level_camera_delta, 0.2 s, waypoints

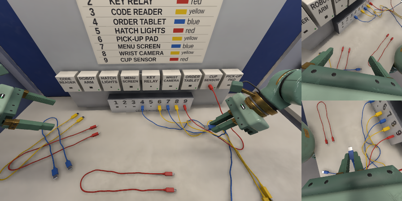R 221 333 215, -51 86 5, 12 1 99, 14. L -334 287 237, 55 77 32, 50 0 -87, 110. Base. Head -3 44. Camera 503, 0 70 72, 100 0 0

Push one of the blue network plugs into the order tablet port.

R491494516501520501486 L500500500 B500500500
